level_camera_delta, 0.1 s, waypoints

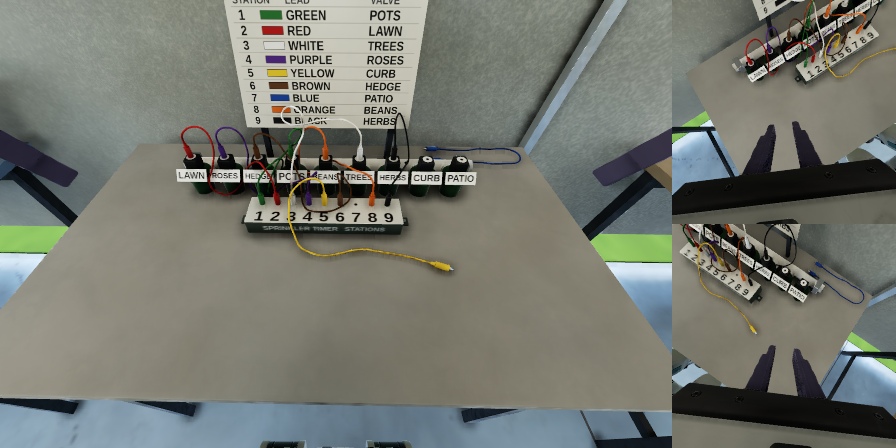R 366 224 282, -15 94 31, 90 0 43, 32. L -367 224 281, 15 94 31, 90 0 -44, 32. Base. Head 0 50. Camera 494, 0 76 64, 100 0 0

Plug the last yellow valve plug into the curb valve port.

R500500500500500500500 L500500500500500499500 B500500600 E501500
